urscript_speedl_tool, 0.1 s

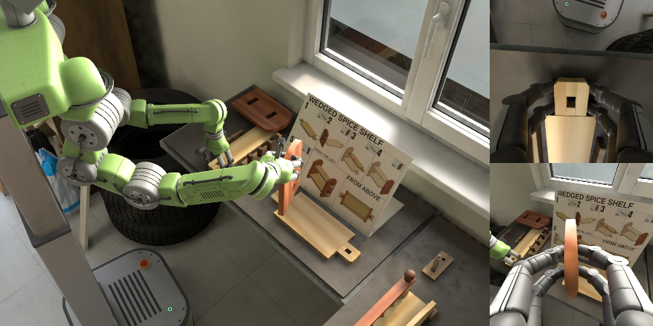R 89 1085 981, 35 57 74, 91 -1 -42, 12, tips 18 -14 145, 18 14 145, -18 13 145, -18 -14 145. L -137 1374 1242, 0 100 0, -70 0 72, 43, tips 18 30 146, 18 -30 146, -18 -30 146, -18 30 147. Base. Camera 2201, -2 74 67, 100 3 0

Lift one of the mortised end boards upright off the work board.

speedl(in_tool([0.000, 0.000, 0.000, 0.00, 0.00, 0.00]), a=5) # right
rq_move(255) # right
set_thumb([0.000, 0.000, 0.000]) # right
set_index([0.000, 0.000, 0.000]) # right
set_middle([0.000, 0.000, 0.000]) # right
set_ring([0.000, 0.000, 0.000]) # right
speedl(in_tool([0.048, 0.009, -0.004, 0.00, 0.00, 0.00]), a=5) # left
rq_move(197) # left
set_thumb([0.000, 0.000, 0.000]) # left
set_index([0.000, 0.000, 0.000]) # left
set_middle([0.000, 0.000, 0.000]) # left
set_ring([0.000, 0.000, 0.000]) # left
set_base([0.000, 0.000, 0.00])
